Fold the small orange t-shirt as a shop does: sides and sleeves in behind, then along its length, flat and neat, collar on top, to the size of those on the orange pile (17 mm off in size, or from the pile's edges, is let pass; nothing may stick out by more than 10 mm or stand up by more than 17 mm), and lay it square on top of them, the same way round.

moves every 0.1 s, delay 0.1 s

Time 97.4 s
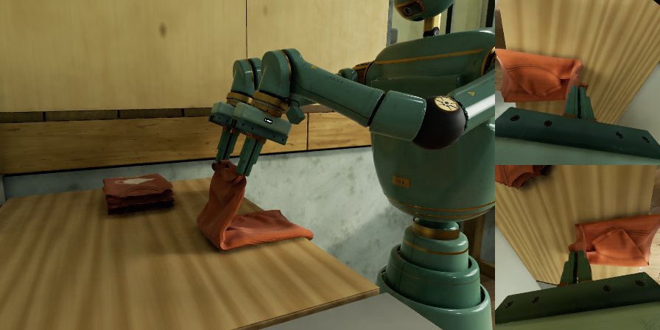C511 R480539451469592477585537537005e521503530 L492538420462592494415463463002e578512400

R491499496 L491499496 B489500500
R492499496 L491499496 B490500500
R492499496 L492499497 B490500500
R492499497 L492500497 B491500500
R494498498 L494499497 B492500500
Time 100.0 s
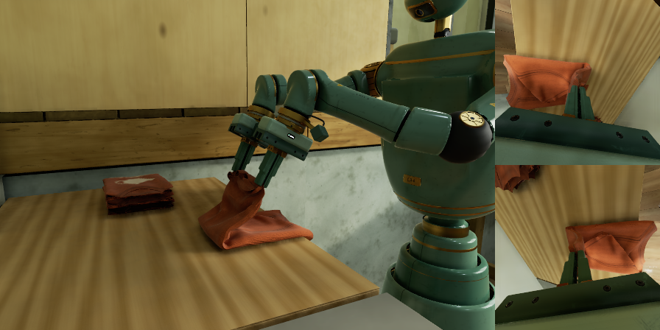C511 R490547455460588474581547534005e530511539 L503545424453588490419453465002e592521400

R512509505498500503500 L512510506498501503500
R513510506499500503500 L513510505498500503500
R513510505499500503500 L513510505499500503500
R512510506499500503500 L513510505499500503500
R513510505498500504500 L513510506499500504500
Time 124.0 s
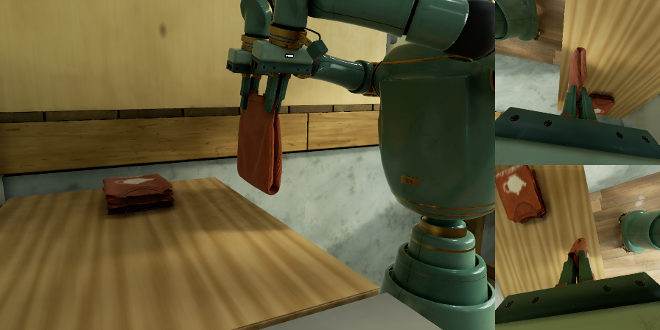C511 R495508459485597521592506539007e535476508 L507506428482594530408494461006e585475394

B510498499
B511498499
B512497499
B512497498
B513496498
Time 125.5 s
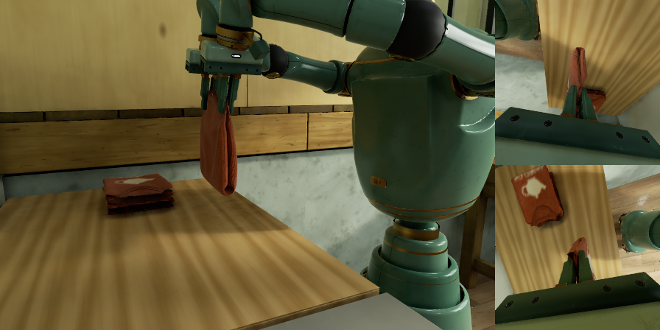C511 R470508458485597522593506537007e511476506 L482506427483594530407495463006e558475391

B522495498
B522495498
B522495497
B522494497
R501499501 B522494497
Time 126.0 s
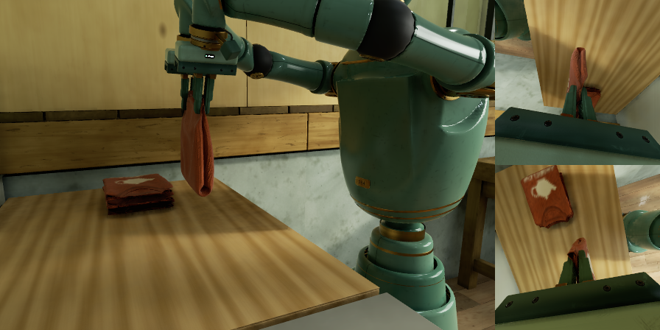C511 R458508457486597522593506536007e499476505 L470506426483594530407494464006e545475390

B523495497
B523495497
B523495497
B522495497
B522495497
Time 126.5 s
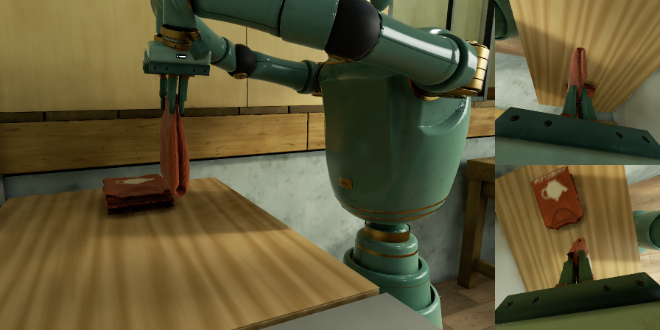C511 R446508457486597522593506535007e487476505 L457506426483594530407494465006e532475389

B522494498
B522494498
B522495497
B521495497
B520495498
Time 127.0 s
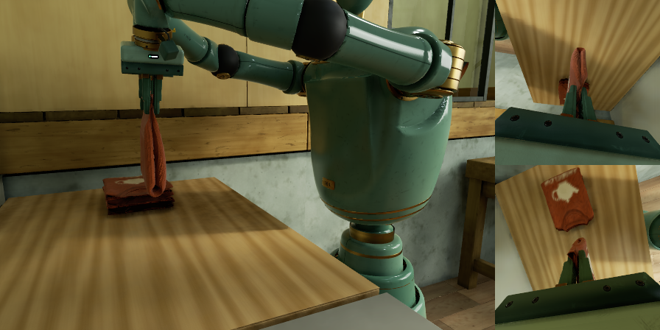C511 R434508457486597522594506534007e476476505 L445506426483594531406494466006e520475388

B520495498
B520496497
B519496497
B518496498
B517496498
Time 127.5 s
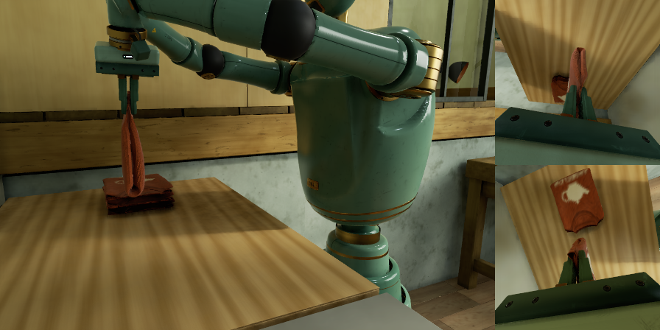C511 R423508457486597522594506534007e466476504 L434506426484594531406495467006e509475388

B516496498
B515496498
B514497499
B514497499
B513497498
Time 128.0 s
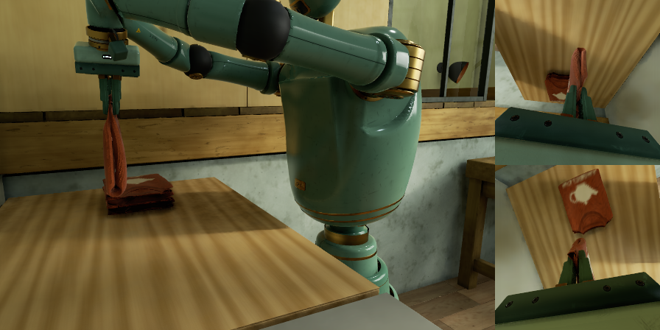C511 R415508457486597522594506533007e458476504 L425506426484594531406494467006e500475387

B511497498
B510497499
B509498499
B508498499
B507499499
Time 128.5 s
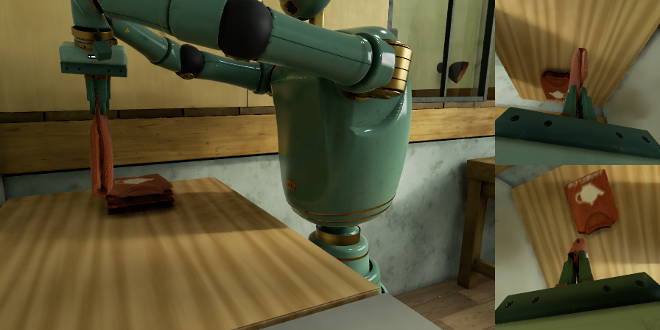C511 R409508458486597522594506533007e453476504 L419506426484594531406494468006e494475387

B506499499
B504499499
B503499500
hold
hold
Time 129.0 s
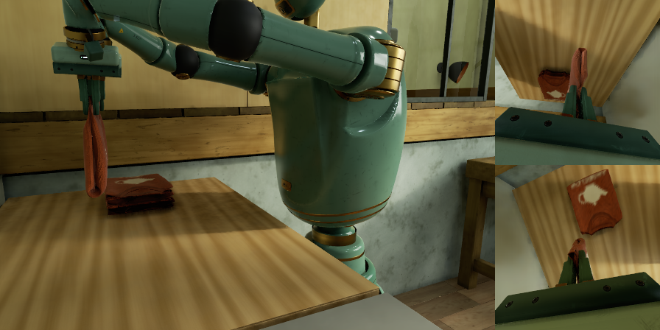C511 R406508458487597522594506532007e450476504 L417506426484594531405494468006e492475387

hold
hold
hold
hold
hold
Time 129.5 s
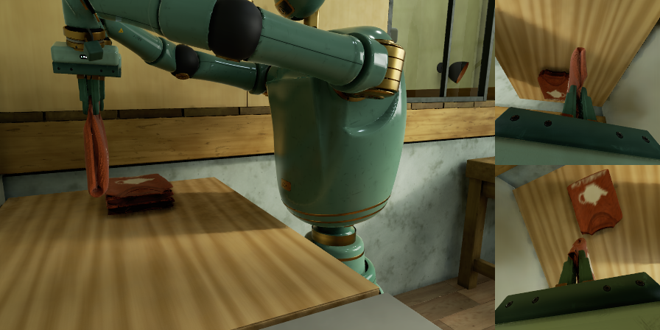C511 R406508458487597522594506532007e450476504 L417506426484594531405494468006e492475387

hold
R499499505500496499500 L503499506501496498500
R496499509501491499500e495498513 L506499512502491497500
R495499512501489499500e493497516 L507498516502489496500
R495498511501489499500e495497516 L507497516502489496500
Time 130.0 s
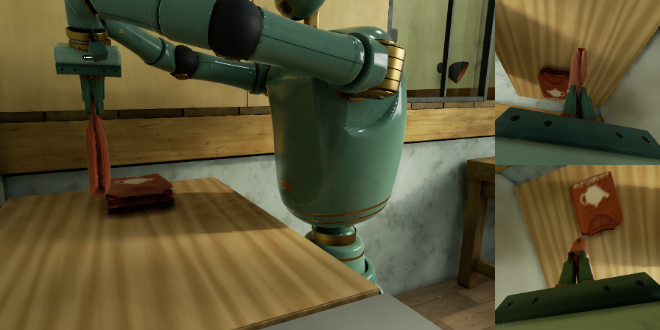C511 R405508460485596522591505540007e449476508 L418506429484594531408498460006e492474386

R496498511501489499500e494497514 L507498517502489496500
R496498511501489499500e495497515 L507498517502489497500
R496499511501489498500e496497514 L507499518502489496500
R496498511501489498500e497496515 L507498518502489496500
R496498512501489499500e496497516 L507498519502489496500
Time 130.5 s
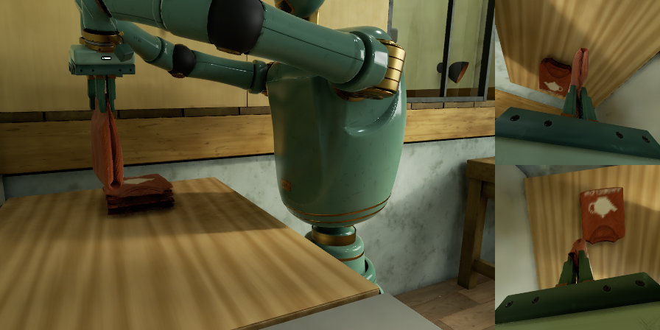C511 R402507465483597520582502557007e446474516 L421506438484594531418505443006e492472387

R496498511500489499500e496497516 L507498519502489496500
R496498511500488499500 L507498521503488496500
R496498511501487499500 L507498521504487497500
R496498511501486499500e497499515 L507497522505486497500
R497498511501486499500 L507497523505486497500
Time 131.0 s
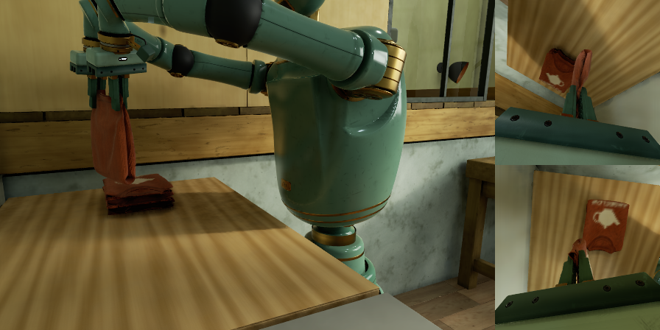C511 R400507471481597517567500574007e444474523 L424505448483593532433513427006e492469389

R497497512501486500500 L507497525505486497500
R497498512501486500500 L506498526505486497500
R497498511501486499500 L505498525505486496500
R497499510501486499500 L505499524505487496500
R497499510502486500500e498501512 L504499524505487498500
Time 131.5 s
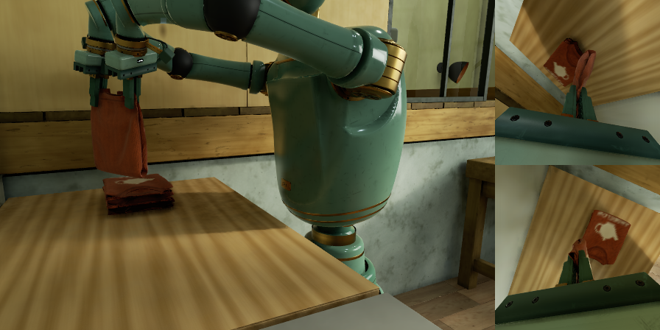C511 R398506476478597514549499587007e443475530 L427504460480591536453523415006e491466392

R496500510502487500500e499500513 L503499524505486499500
R497500510502486499500 L502500525506486499500
R497500510502486499500 L501500525506486499500
R497501510503486500500 L500501525506486498500
R497501509503486500500 L500501525506486499500
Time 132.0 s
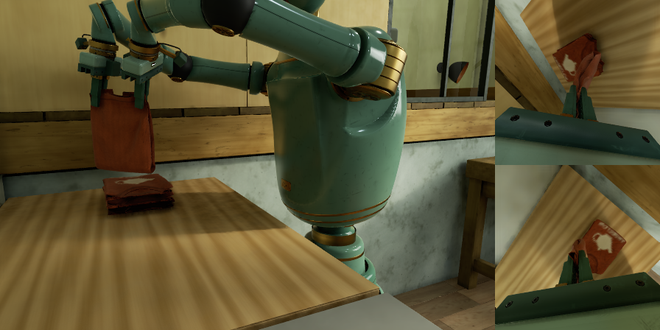C511 R396506482476596511523495597007e442478536 L428505474473588539478534409006e490463398

R497501509502486499500 L500500525506487499500
R497500509502487499500e500501511 L500500525506487499500
R498501509503486500500e500500511 L499501526505486500500e499489518
R499500509504486501500 L499500526504486501500e500487519
R500500509504486501500 L499500526504486501500e499487523
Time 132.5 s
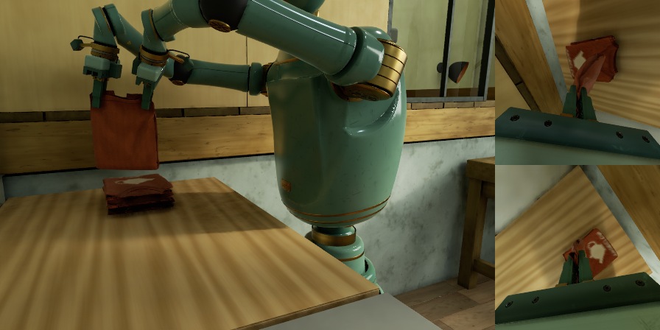C511 R394507487474596509498490599007e441480541 L427506487465585540501543410006e489459407

R501501509504486501500 L498500527505486501500
R501500510504486501500 L497500527505486501500
R501501510505486500500 L498501525504486501500
R500501509505486500500e501500511 L497500523504486501500
R500501509504487501500 L496500521504487501500
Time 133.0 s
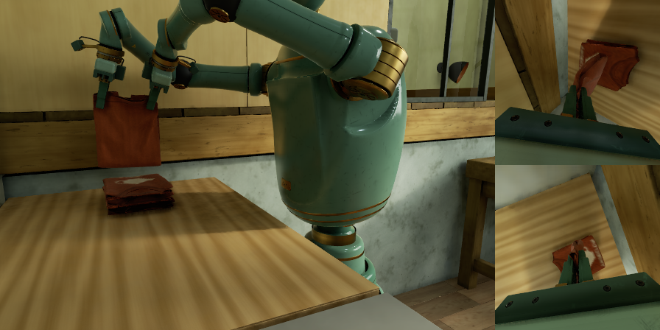C511 R394508492470595510474482595007e441482546 L426506500454581536523550417006e489453420

R499500510503491501500 L495500519503491501500
R498501510503496501500 L495502518503495501500
R497503510503498501500 L495502516
R497504510502498501500 L495503515502498502500
R497504511502498501500 L496503515502498502500
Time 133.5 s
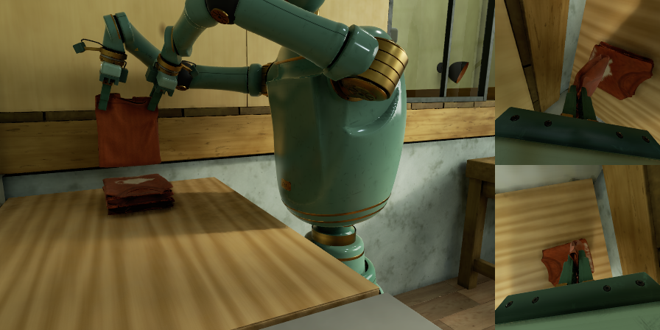C511 R393509497467594511463476590007e442484551 L423507510449579535532555422006e488455430

R497504512502498501500 L496504515503498501500
R496504512502498501500 L496505513503498501500
R496505512502498501500 L496506511503498501500
R496505512503498501500 L497505510502498501500
R496505511503498501500 L497505509502498501500
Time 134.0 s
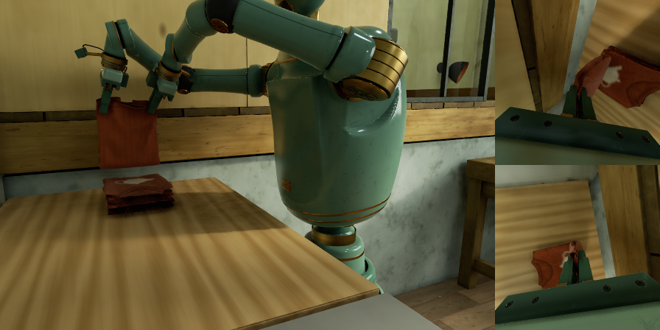C511 R391512503465593513461473588007e442487555 L420510517447576536533559426006e487458436

R498503507 L498503506
hold
R501499500 L501499500
hold
hold
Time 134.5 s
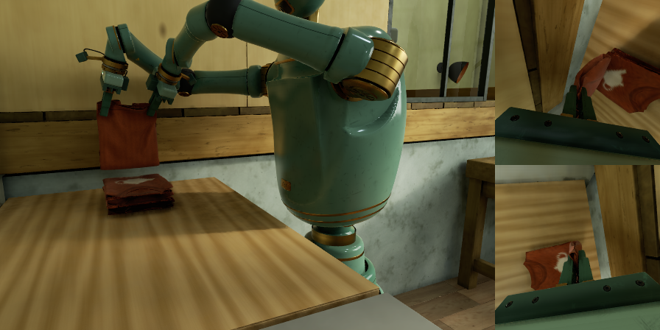C511 R390513505465592515460471587007e443488556 L420511519446575537534560427006e487459437

hold
hold
hold
hold
hold
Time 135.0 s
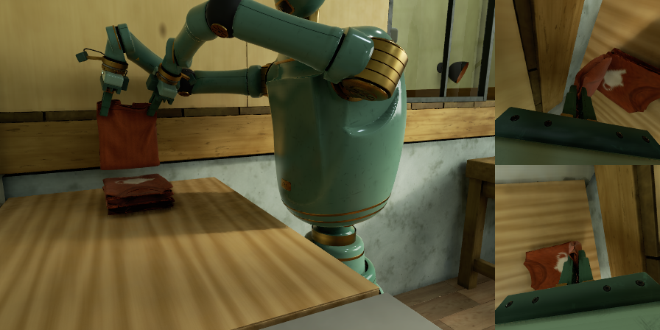C511 R390513505465592515460471587007e443488556 L420511519446575537534560427006e487459437

hold
hold
hold
R499502504501500501500 L499502504501500501500e501499505
R497504507502500501500 L498505507502500502500
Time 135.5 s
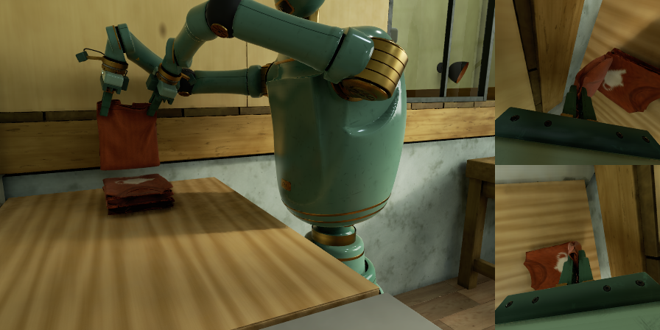C511 R390513505464592515460471587007e443488556 L420511519446575537534560428006e487459438

R497506508503500501500 L497506508503500502500
R498506506503500501500 L498505506503500501500
R498506504503499501500 L498505504503499501500
R499505503503500502500 L499505503503499501500
R500505503503500502500 L500506503503500501500
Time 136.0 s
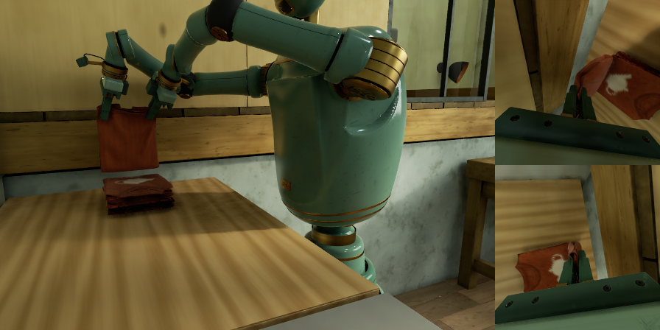C511 R388516509463591519460466585007e443491557 L418515522443572540533564431006e487461440

R500505502 L501506502503500502500e496508495
R500505501502500501500 L501506500503500502500
R501505499503500501500 L501505500503500501500
R502505498504500502500 L501504498503500501500e496507491
R503505496504500502500 L502504496503500502500e495508488
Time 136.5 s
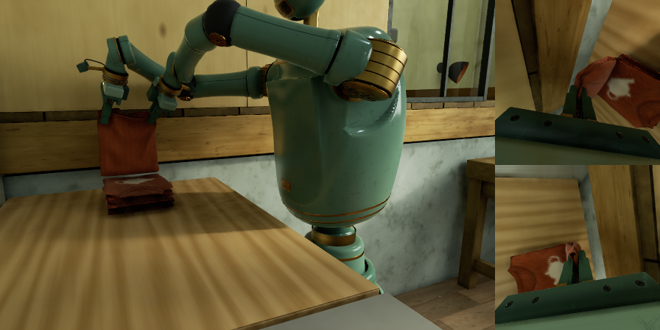C511 R388519509461589523461461583007e443492557 L418518523442569544531568434006e485464437

R504505492503500502500 L504505492504500502500e496506485
R506505489503499501500 L505505489504500502500e497503482
R507504487503499501500 L507505487504500501500
R507505485504500501500 L508505486503500501500
R508505485504500502500e498491488 L508505485503500501500
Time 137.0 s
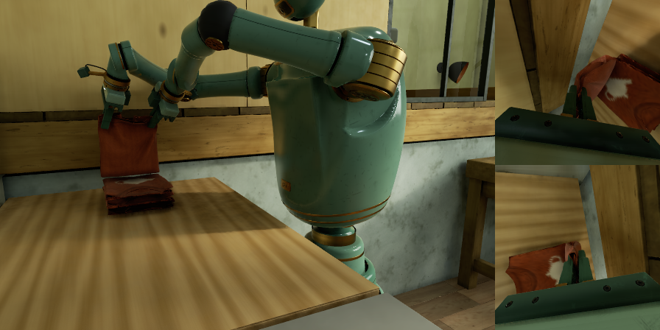C511 R390522504458586528462455581007e442492552 L420521518440564548529573438006e484466428

R508506485503500502500e498491488 L508506485504500502500
R508507485504500502500 L508508485504500502500e497515475
R508510485505500502500 L508510485505500502500e496527470
R508511484505500502500 L508511484505500502500e497535468
R509513483505500502500 L509512484505500503500e499540468
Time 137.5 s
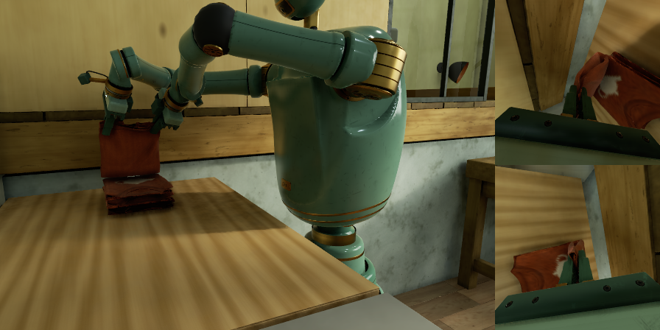C511 R394527496455582535464448577007e441490544 L424525510438559552527578443006e482475414

R509513483505500503500e499498481 L509512484505500503500e502542470
R509514484505500503500e500495481 L509514484506500503500e505544472
R508513485506500503500 L508514485506500503500e508546474
R509514485506500502500 L508515485507499503500e512548476
R508516486506500503500 L508516485507499503500e515549478
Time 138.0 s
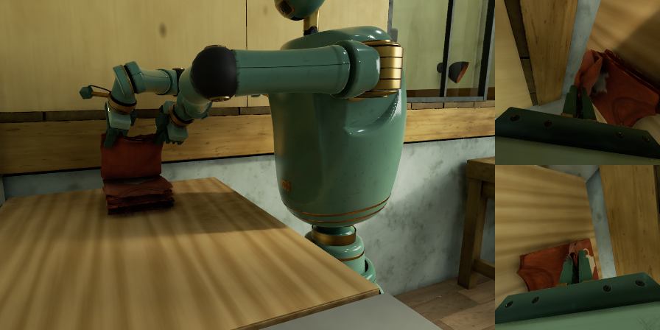C511 R398534488452576543467439572007e441490534 L428532501436551557523584451006e485498399

R508516486506500503500 L508516486507500503500e519548481
R507516487507499503500 L507517487506500503500e521547484
R507515488507499503500e504502478 L506516489506500504500e522543487
R506515491506500503500e504499480 L506515491506500503500e520534490
R505513492504500502500e504501483 L505514492505500502500e517525492
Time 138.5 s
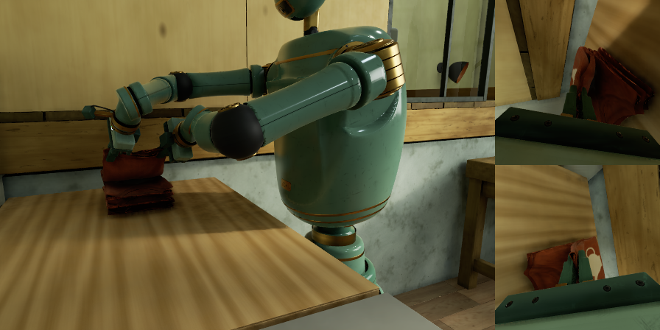C511 R402543481448568551470429564007e443492522 L432541494433540562518590461006e496520392

R505513493504500502500 L505514493504500502500e515520493
R504514493504500502500 L504514493504500502500e515519494
R504513494504500502500 L504513493505500502500e515518495
R504512494504500502500 L504512494505500502500
R504512495504500502500 L504512496504500502500
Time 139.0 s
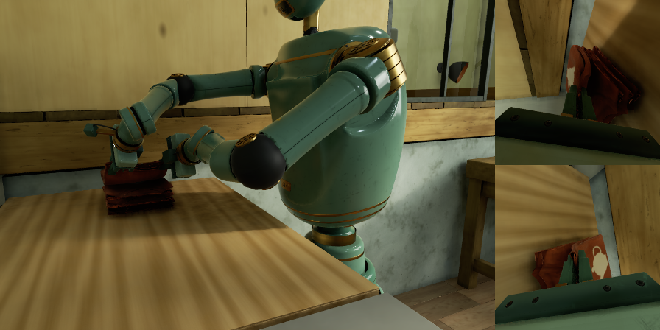C511 R404550477446563556473424559007e445496514 L434548490432533566515594468006e503529389

R503512496504500502500 L503512496504499502500
R502511497503499502500 L502511497504499503500
R502511498503499502500 L502510498504500502500
L501507499
R501502500 L500502500501500501500
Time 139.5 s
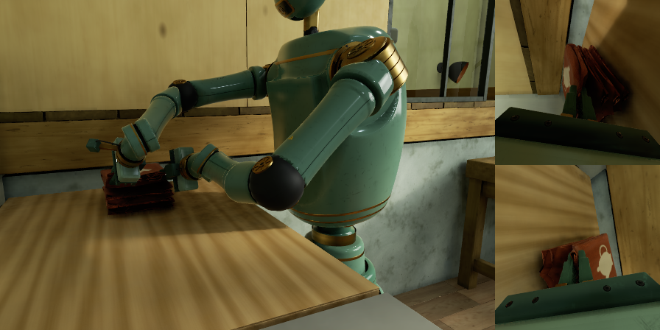C511 R405556475443557559475419554007e448501510 L435555489431527567512596475006e510537389

hold
R501500500501500500500
hold
hold
hold
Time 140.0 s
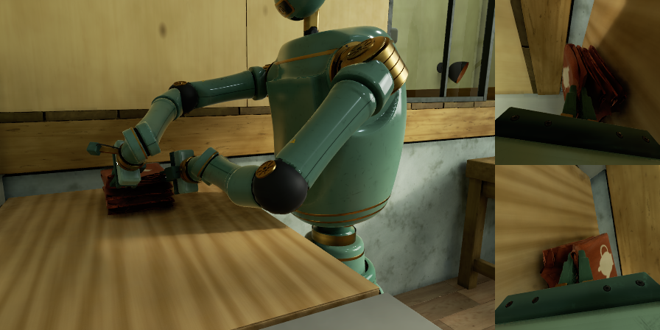C511 R405556475443557560475419553007e448501510 L435555489431526567511596475006e510537389

R500497500500500500519 L501497500500500500520
R500495500 L501496500
hold
L501498500
hold
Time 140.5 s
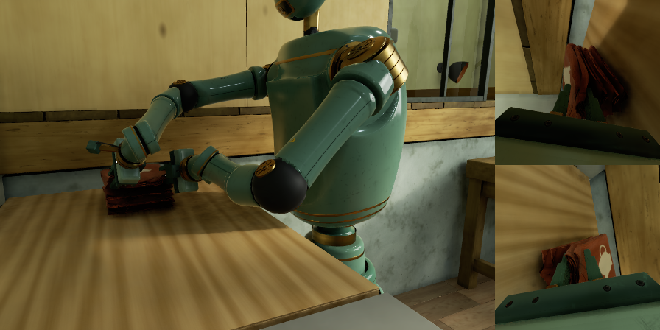C511 R405555475443557560475419553026e448500510 L435554489431526567511596475026e510537389

R501499499
R501499498 L501500499
R502499497 L502499497
R503499496 L503499496
R504499495 L504499494
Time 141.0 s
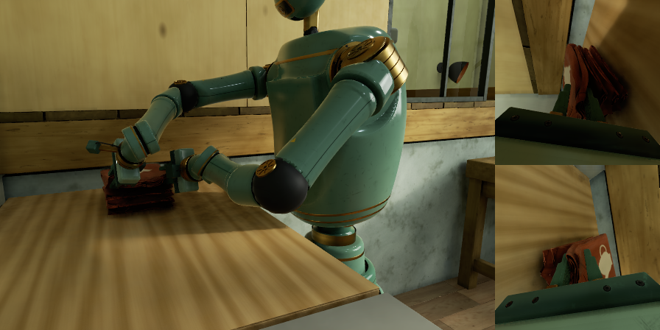C511 R405555474443557560475419553026e448500509 L435554488431526567511596475026e510537388

R505499494 L505499493
R506499492 L506499492
R506498490 L506499491
R506498490 L506498491
R507498490 L507498490e505494489
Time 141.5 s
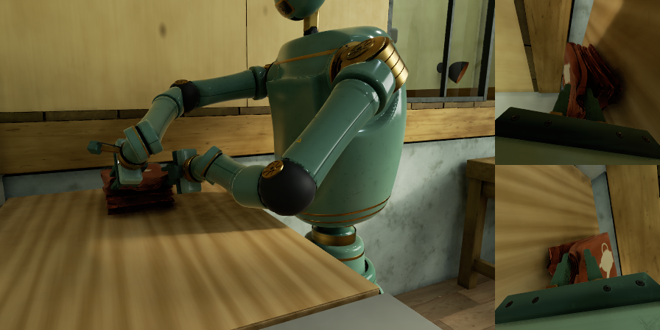C511 R408555470443557560475419553026e450500504 L438553484431526567511596475026e514536383

R508498490 L507498489e505494489
R508498489 L507498489
R507498489 L507498490
R506498490 L507497490
R507497490 L507497490
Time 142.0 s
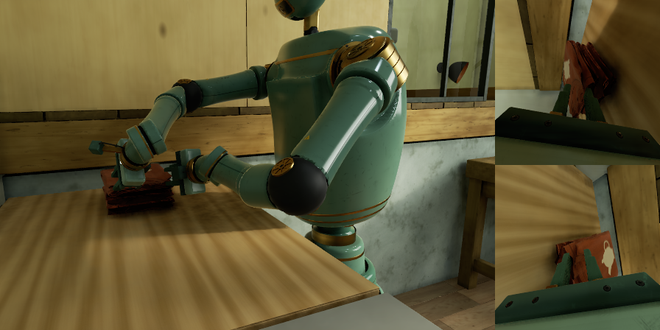C511 R411554465443557560475419553026e453500499 L441552478431526567511596475026e517534378

R507494490498500500500 L506494490499500499500
R507490490497500499500 L506491490498500499500
R507485490497500498500 L507486490497500499500
R507482490497500499500 L507482490497500499500
R506479491497500499500 L506479492497500498500
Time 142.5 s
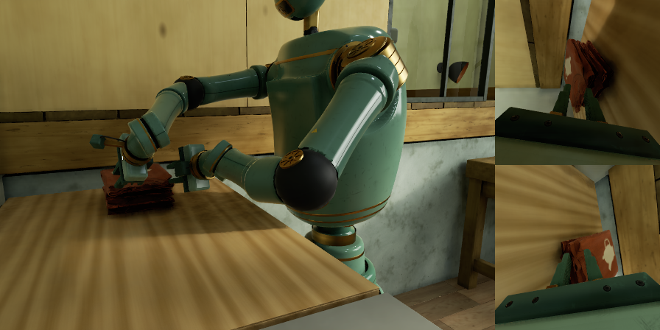C511 R415549459444560558474421556026e454495496 L445548472431529566513595472026e518528372

R505479493497500498500e500477497 L504479493496500498500e491473489
R503478496496500498500 L502479496495501498500
R502478498495501497500 L501478497494500498500
R501478499494501497500 L501477499494500497500
R501477498493500497500 L501476499494500497500
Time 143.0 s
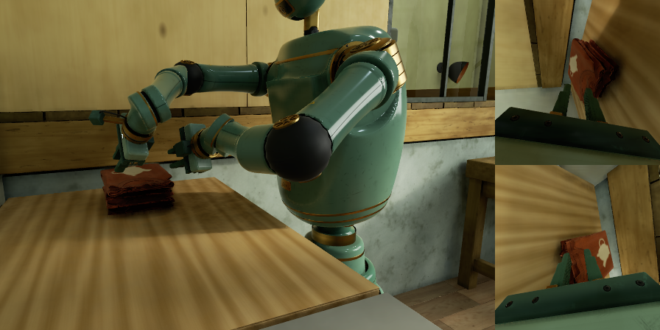C511 R416538456447566553471427562026e453485498 L446537470432537564516592465026e512514368

R501476499493500497500 L501476499493501497500e485462498
R501475499493500497500 L501476499493500497500
R500474500494500497500 L501474500493500496500
R501474500494500497500 L501475500494500497500
R501483500 L501483500496500498500
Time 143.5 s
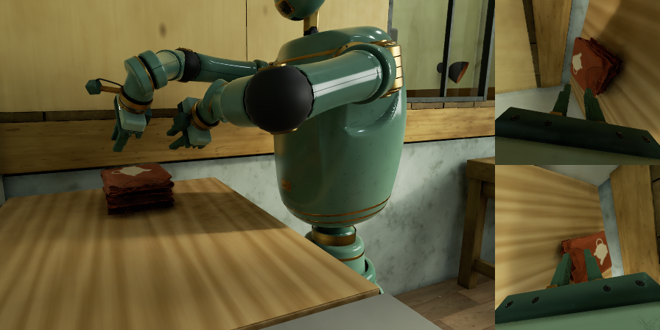C511 R417526456450574545467436570026e451476503 L447524469435548559522586454026e506495368

hold
hold
hold
R504497497498502499540 L505497495499502500540
R508494493497504499540 L510494488497504499540
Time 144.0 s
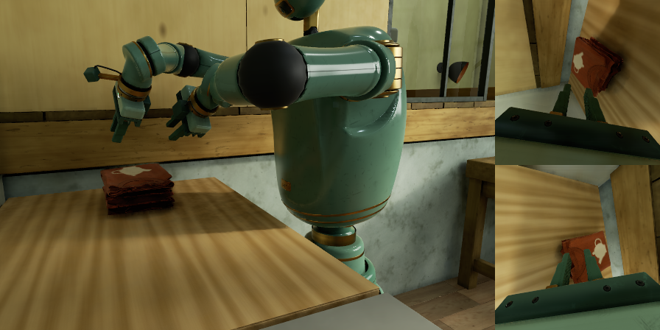C511 R417523455451576543467438571026e451474503 L447521469435550558523585452026e506492368

R511493489496505499540 L512493484496505499540e515478487
R511494489496505499540 L512494484496505499540
R510494491496505498540 L512494486496505498540
R510493491496505499515 L512494486496505498512
R510493490496505499500 L512494485496505498500
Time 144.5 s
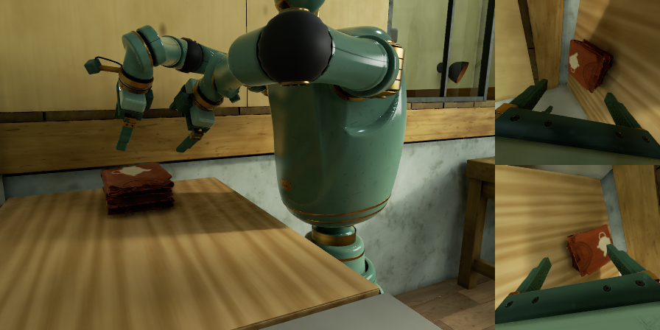C511 R422520450457580542472445578110e454471499 L453518461442555559520581445110e514482361

R510494490496505499500 L512494485496505498500
R510494490497504499500 L512494485496505499500
R510493490496504498500 L512494485496506499500
R510493490496505498500 L512494485496505498500
R509494491496505499500 L511494487497505498500
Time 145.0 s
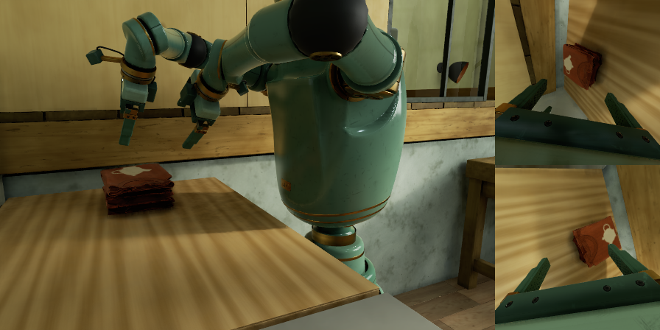C511 R427516445463584539478451584110e458468494 L459515453448560560516576437110e524476356

R506496494 L507496492498503499500
R503498498
Le500495501
hold
hold
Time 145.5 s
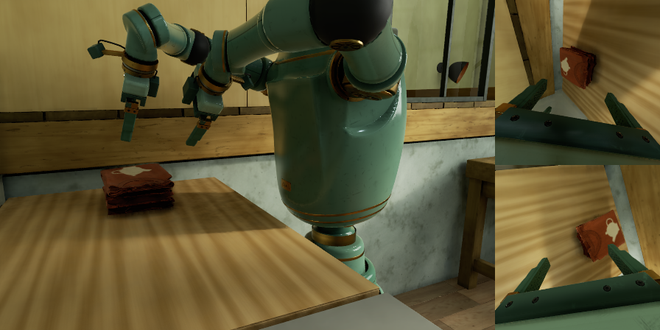C511 R429515443464585538480453586110e459468493 L461514450451563561515575435110e527474355

hold
hold
hold
hold
hold
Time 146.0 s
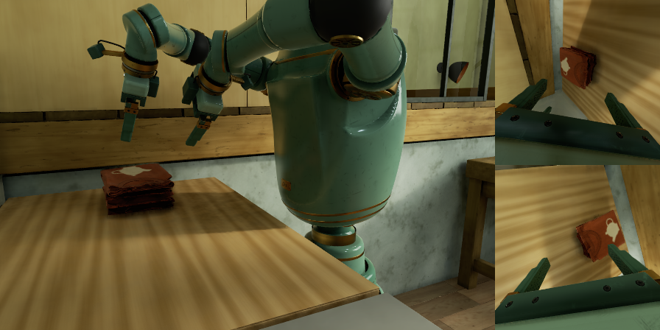C511 R429515443464585538480453586110e459468493 L461514450451563560515575435110e527474355

hold
hold
hold
hold
hold
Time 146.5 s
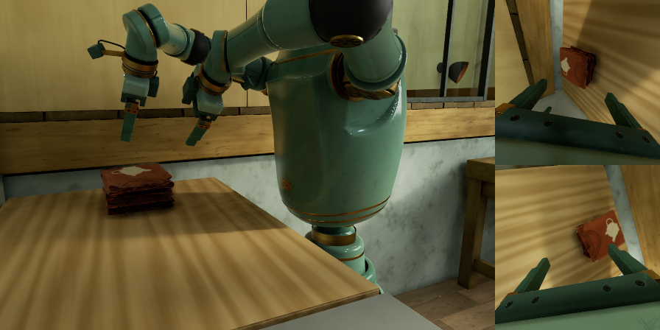C511 R429515443464585538480453586110e459468493 L461514450451563560515575435110e527474355

done
